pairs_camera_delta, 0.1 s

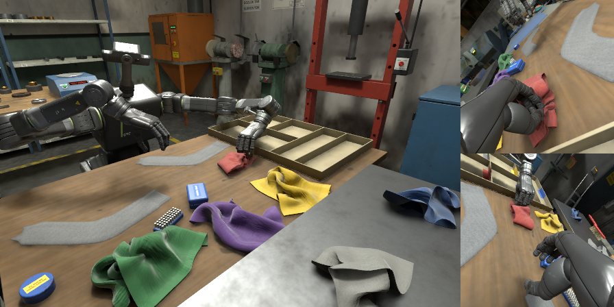R -246 -24 871, 15 89 42, 98 -18 3, 45, tips 15 16 124, 21 77 126, 4 77 126, -13 78 122, -28 80 109. L 56 8 1060, -11 97 23, 69 -9 72, 0, tips 19 -47 120, 23 -60 125, 4 -56 124, -13 -54 122, -28 -55 109. Base. Camera 1272, -2 -91 -42

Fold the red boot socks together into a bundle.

R: position x=+0 y=+0 z=+0 grip=+1 thumb thumb_x=+0 thumb_y=+0 thumb_z=+1 index index_x=+0 index_y=+0 index_z=+0 middle middle_x=+0 middle_y=+0 middle_z=+0 ring ring_x=+0 ring_y=+0 ring_z=+0 little little_x=+0 little_y=-1 little_z=+0 | L: position x=-4 y=-11 z=-9 rotation rx=+0.3 ry=+0.9 rz=-3.1 thumb thumb_x=+0 thumb_y=-18 thumb_z=-9 index index_x=-2 index_y=+16 index_z=-6 middle middle_x=+0 middle_y=+6 middle_z=-3 ring ring_x=+0 ring_y=+1 ring_z=+0 little little_x=+0 little_y=+0 little_z=+0 | base forward=+0 left=+0 turn_left=+0.0
